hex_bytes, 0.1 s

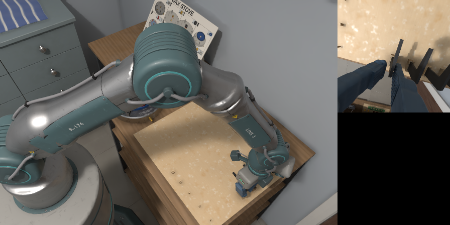R 247 819 341, 0 100 0, 82 0 58, 16. Camera 893, 0 78 62, 100 1 0

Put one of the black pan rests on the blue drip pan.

800800800800800800D2B
